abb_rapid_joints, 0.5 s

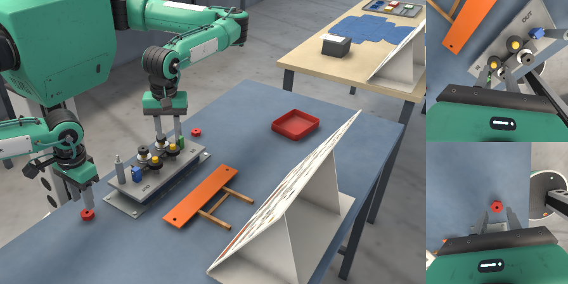R joints 82 61 -94 129 79 -84 -22, 439 -263 62, 1 -1 -100, -100 0 -1, 42. L joints 87 20 -86 107 87 -93 -147, 498 -2 138, 1 0 -100, -81 -58 -1, 36. Torso joints 636. Base. Camera 1102 -624 713, -48 66 -57, 81 59 -1
T_ROB_R: MoveAbsJ [82.3,61.4,-94.4,128.6,79.3,-84.1,-22.2], vmax, fine, tool0;
T_ROB_R: g_MoveTo 42.3;
T_ROB_L: MoveAbsJ [87.2,19.8,-86.5,107.1,87.4,-93.2,-147.5], vmax, fine, tool0;
T_ROB_L: g_MoveTo 36.4;
Set_torso [636.1];
Set_base [0.0,0.0,0.0];

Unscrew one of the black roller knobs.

T_ROB_L: MoveAbsJ [86.9,21.1,-86.4,113.4,87.6,-93.6,-154.9], vmax, fine, tool0;
Set_base [0.0,-0.1,0.0];
